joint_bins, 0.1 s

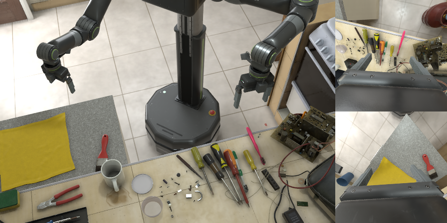R joints 49 11 68 14 -116 8, 641 -234 99, 0 0 -100, 0 100 0, 110. L joints 3 96 101 92 -79 63, 444 552 250, 22 2 -97, -76 63 -16, 110. Torso joints 907. Camera 1288 754 1387, -47 -32 -82, -50 86 -5

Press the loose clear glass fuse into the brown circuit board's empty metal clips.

128 128 128 128 128 128 255 129 119 122 120 123 135 162 128
